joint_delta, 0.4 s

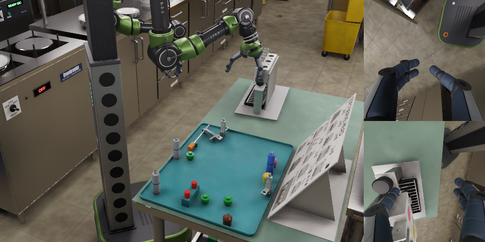R joints -6 -5 118 -20 -92 -140, 436 -202 1073, -16 12 -98, -76 62 20, 112, tips 0 -61 148, 12 68 147, -12 68 147. L joints 2 -27 109 0 -110 0, 250 229 910, 19 1 -98, -98 -4 -19, 20, tips 0 19 145, 12 -18 147, -12 -18 147. Torso joints 841. Base. Camera -267 -1610 1772, 25 82 -51, 96 -29 0

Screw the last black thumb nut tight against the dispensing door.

R552505497521516454512t500488497i500500500m500499500 L499498502500501501501t500500500i500500500m500500500
